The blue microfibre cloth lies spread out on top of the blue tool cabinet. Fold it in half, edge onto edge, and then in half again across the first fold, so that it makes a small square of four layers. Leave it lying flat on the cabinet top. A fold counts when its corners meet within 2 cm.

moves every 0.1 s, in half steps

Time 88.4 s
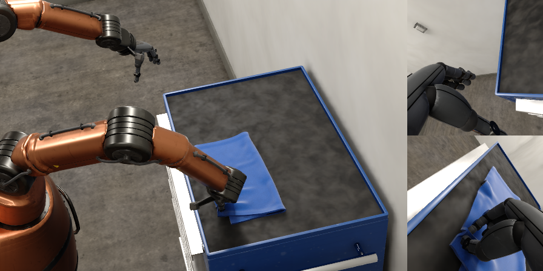C541 R480820549499600504486495599000t513531602i514547603m505537559r491534553e443717502 L432780649500600500445500416081t513510603i518411604m503411605r489410602e356698598

R498502506t501509497m500500497r500500498
R498502506t501510497i502491497r500500498
R500504506t501511497i502490497m500500497r500500498
R500504506t501512496r500501498
R498504506i501489496m500500498r500501498
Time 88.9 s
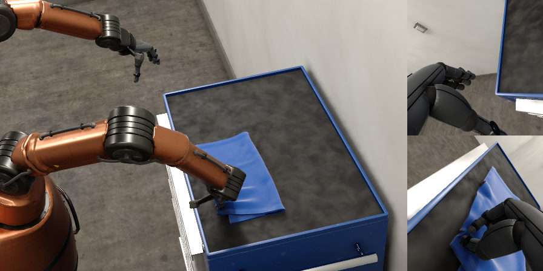C541 R480820550499600504486495599000t514531603i515546604m505537554r491534549e443717503 L432780649500600500445500416081t513510603i518411604m503411605r489410602e356698598

R498504506t501513495m500501498
R498504506r500501499
Rr500501499
hold
Rr500501499
R500500500
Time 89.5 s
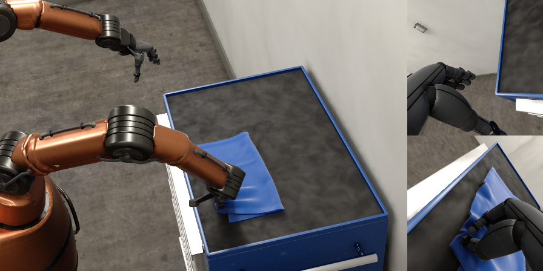C541 R480820551499600504486495599000t513531603i514546604m505538553r491536547e443717503 L432780649500600500445500416081t513510603i518411604m503411605r489410602e356698598

R502490501
R504478502501502498500
R508462506501504498500i502489495
R513450510498504499500
R517452511498504499500
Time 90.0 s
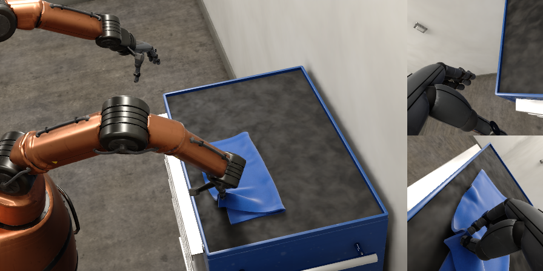C541 R482811553500600504488496599000t513531603i514546604m505538553r491536547e441712504 L432780649500600500445500416081t513510603i518411604m503411605r489410602e356698598

R519460512498504499500
R514474508
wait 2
R500498500
hold
R502498501
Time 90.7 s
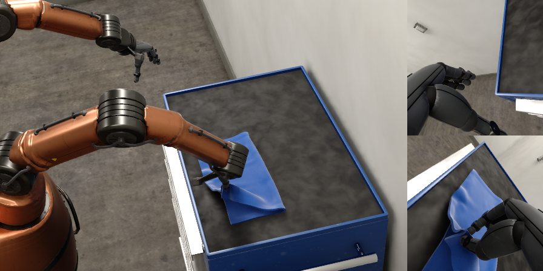C541 R484807554500600503490497599000t513531603i514546604m505538553r491536547e440709506 L432780649500600500445500416081t513510603i518411604m503411605r489410602e356698598

R510490506497502501500
R523478514497504501500
R535470521496504500500
R542468524496504500500
R545470527498504499500
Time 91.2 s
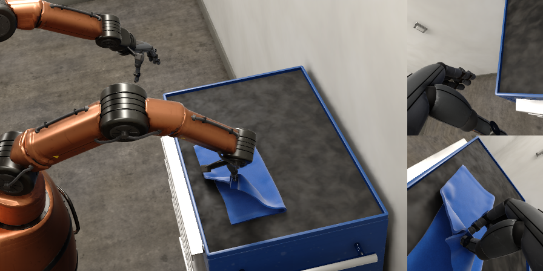C541 R491801558499600501492499600000t513531603i514546604m505538553r491536547e441709511 L432780649500600500445500416081t513510603i518411604m503411605r489410602e356698598

R548476526498504499500
R549482529500504500500
R551486529500504500500
R544492525
R533494520501502498500
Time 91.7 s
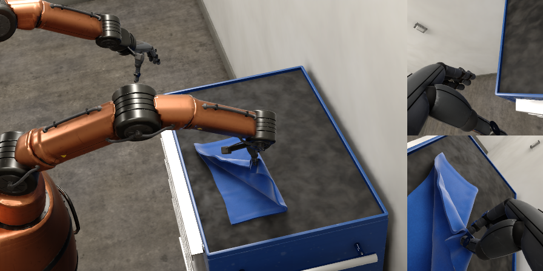C541 R505797566499600500495500600000t513531603i514546604m505538553r491536547e445716519 L432780650500600500445500416081t513510603i518411604m503411605r489410602e356698598

R508498501501500498500
R482502480500494500500
R463508463500488500500
R454516455500484500500
R452522454500482500500
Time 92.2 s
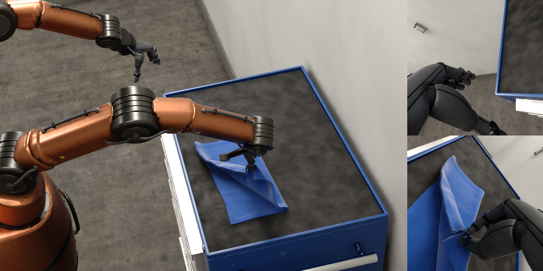C541 R500798560500600500488500599000t513531603i514546604m505538553r491536547e444714515 L432780649500600500445500416081t513510603i518411604m503411605r489410602e356698598

R452530454500482500500
R457538458500482500500
R461546463500482500500
R469548470499484502500
R477544478499488502500
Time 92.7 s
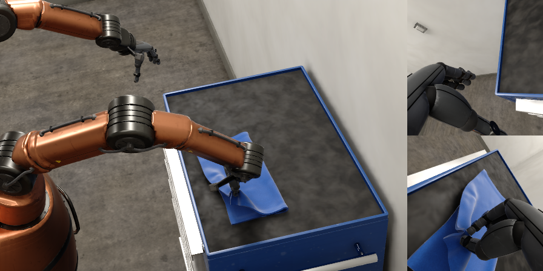C541 R489809550500600500472500596000t514531603i514546604m505538553r491536547e443715508 L432780649500600500445500416081t513510603i518411604m503411605r489410602e356698598

R486526488
R495510496500498500500
hold
hold
R498510499498500499500
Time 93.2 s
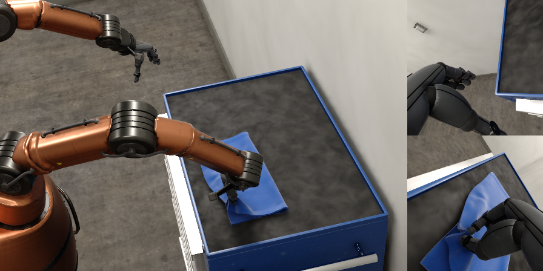C541 R487813548500600500469500595000t514531603i514546604m505538553r491536547e444717507 L432780649500600500445500416081t513510603i518411604m503411605r489410602e356698598

R497524497496500498500
R495528496494500498500
R497524497494500498500i502489496
R500514496t500509497i501493497m500500502r500499502
R500504494t500499500i500503500m500499506r500499504
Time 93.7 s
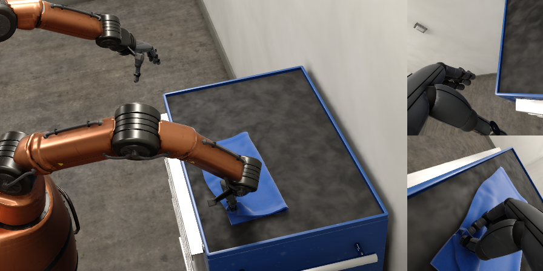C541 R487819547501600497469503595000t514531603i514546604m505538553r491536547e445720508 L432780649500600500445500416081t513510603i518411604m503411605r489410602e356698598

R501500492t499493501i499509501m500500506r500497506
R500500494t499490502i499511502m500499507r500498506
R502500494t499489502i499512502r500500505
R502500494t499488501i499512501r500500503
Rt500490500i499512501m500500502
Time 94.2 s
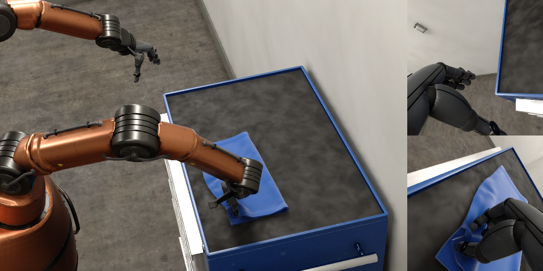C541 R487819545501600497469504595013t512521605i513557605m505536561r491534555e445720507 L432780649500600500445500416081t513510603i518411604m503411605r489410602e356698598

R500500496t500491499i499511500
R500500496t500492499i499510500
R502500494t500491499i500510499
R502502494i500508500
Rt500500501i500505500
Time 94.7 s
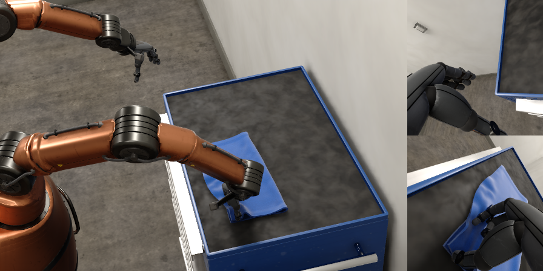C541 R488819544501600497469503595032t512509604i512570605m505536563r491533556e445720506 L432780649500600500445500416081t513510603i518411604m503411605r489410602e356698598

R499500497t501507500i501495500m500500499
Rt501515499i501486499m500500497r500500498
Rt501520497i502480497
Rt501517497i502483497m500500497r500500497
Rt501508499i501491499m500500497
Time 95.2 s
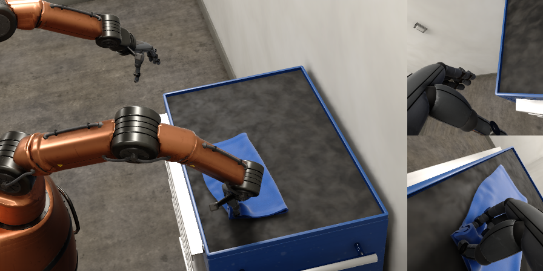C541 R488819544501600497469503595006t513527602i514554603m505536560r491533554e445720506 L432780650500600500445500416081t513510603i518411604m503411605r489410602e356698598

Ri500498501r500500498
Rt499499501i499501501m500500497r500500498
Rt499498501i499501501r500500498
R500498500498500499500t499499501
R501496498493500497500t500496501i500504501m500500501r500500501
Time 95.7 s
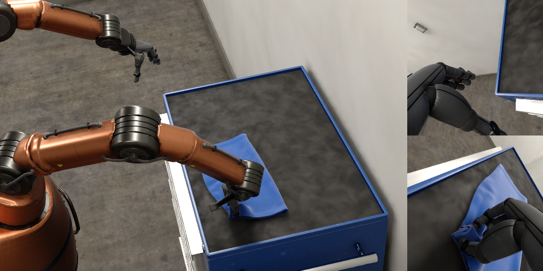C541 R488819544501600496469504595006t513526603i513553604m506536556r491533551e445720506 L432780649500600500445500416081t513510603i518411604m503411605r489410602e356698598

R502494496484500496500t500492501i500507501m500501503r500500503
R499492497479500494500t500485501i500514501m500500503r500500504
R500492500480500492500t500491501i499508501m500500505r500500504
R500494500479500494500t500489500i499513500
R500494500479500494500t500496500i499508500
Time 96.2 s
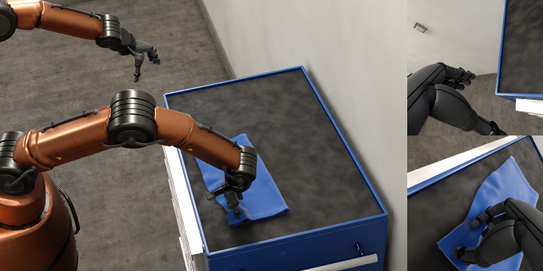C541 R488817543506598481470520593024t513514605i513565606m506536560r491533555e444714513 L432780650500600500445500416081t513510603i518411604m503411605r489410602e356698598

R499494502481500494500t500494500i500510499
R499496502487500495500i500507499
R499498502493500497500i500506499
Ri500503500
hold
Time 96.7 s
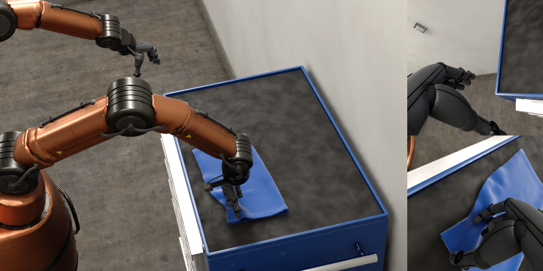C541 R488816542510594469471533590036t513507605i512575605m506537562r491533556e443711517 L432780649500600500445500416081t513510603i518411604m503411605r489410602e356698598

Ri500501500
Ri500499500
R496500505t500505500i500494501r500501499
R494502510502502501500t500504500i500494501r500501500
R494504508i500494500
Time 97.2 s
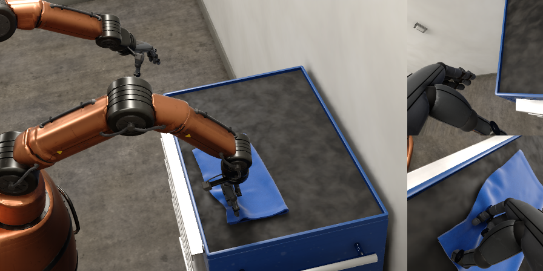C541 R487817544510595469472532590030t513510605i512569606m506537562r491534555e443711518 L432780649500600500445500416081t513510603i518411604m503411605r489410602e356698598

R496504505504502502500t500503500i500496500
R498504504509500504500t500503500i500495500
R499504502514500503500t500503500i500495500
R498504499519500506500t500504500i500497500
R499506497523500507500t500502500i501497500
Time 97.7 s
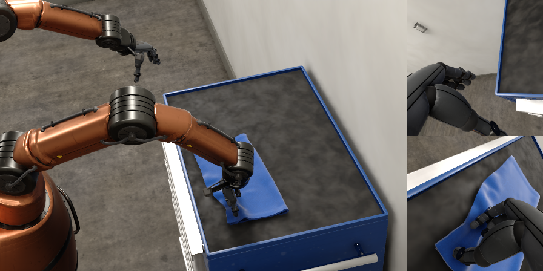C541 R487818545506598481471519594022t513515605i512562605m506537562r491534556e444713513 L432780649500600500445500416081t513510603i518411604m503411605r489410602e356698598

R502506496525494508500t500508499i501491499m500500499r500500499
R502504496521492506500t500504499i501496499m499500500r500499500
R502502496513494505500t500501500i500503500m500500501
R501500498m500500501
R500500500500500500500i499506501
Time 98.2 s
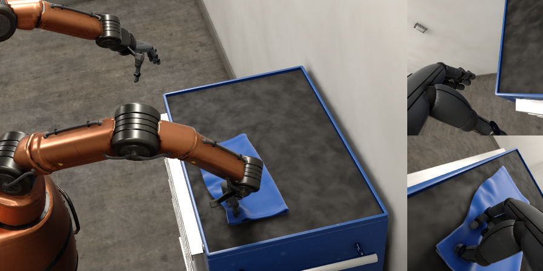C541 R487818545502600494466506594018t513518604i513560605m505537562r491533556e445719507 L432780649500600500445500416081t513510603i518411604m503411605r489410602e356698598

Ri499504500
Ri499504500
hold
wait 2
R499500502500494500500
R502500501500480500500
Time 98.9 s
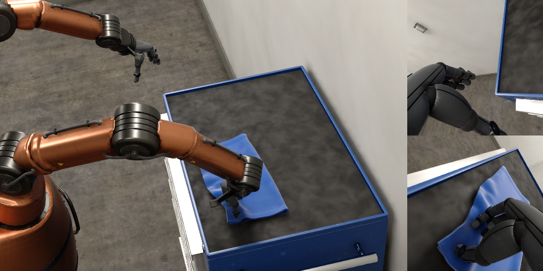C541 R487818545502600494466506594020t513517605i512563605m505537562r491533556e445719508 L432780649500600500445500416081t513510603i518411604m503411605r489410602e356698598

R506502502500468500500t500499500i500501501
R507500503500464500500
R505500504499464502500t500498500i500501501
R506502502499466502500
R506502502500466500500t500497500i500503500
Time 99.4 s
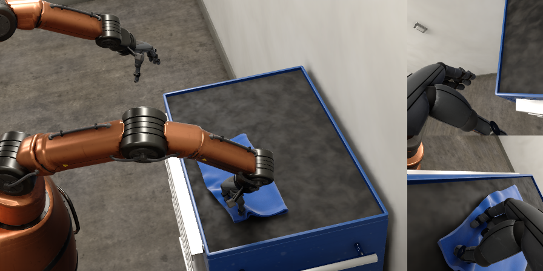C541 R489818545503600495438506578021t513516604i512564606m505537562r491533556e448726512 L432780649500600500445500416081t513510603i518411604m503411605r489410602e356698598

R506500502500468500500
R506500502500468500500t499496500i500504499
R507502503500468500500t499496500i500504499
R507500503499470502500t499493500i500506499
R507500503499470502500i500506500
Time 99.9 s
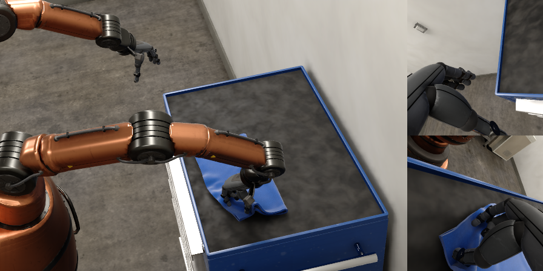C541 R491819546504600497419505558027t513513604i512567605m505537562r491533556e450732517 L432780649500600500445500416081t513510603i518411604m503411605r489410602e356698598

R509502504500470500500t499492500i500508500
R509500504500472500500t500493500
R507500503499474502500t500490499i501509499
R507502503499476502500
R509502504500476500500t500491499i501510499
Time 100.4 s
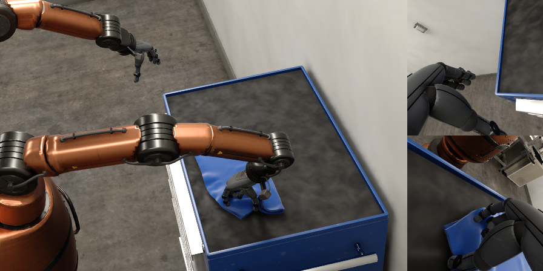C541 R493819547504600499406504533044t512501604i513577604m505537562r491533556e452740524 L432780649500600500445500416081t513510603i518411604m503411605r489410602e356698598

R509500504500478500500t500497500
R508500506499480502500t500498501i500509500
R509502504499482502500
R508502506500482500500t500497501i500506499
R507502505500484500500t500496500
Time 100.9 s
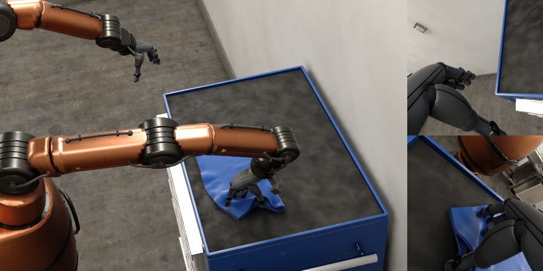C541 R496819548503600500401503514054t513497605i513589604m505537562r491533556e452748530 L432780649500600500445500416081t513510603i518411604m503411605r489410602e356698598

R507502505500484500500t500493498i501504498
R508500507498482499500t500494498i501502499
R507500509498480499500t500495498
R503502510500478500500t499497499i500501499
R499502508500480500500t499497499
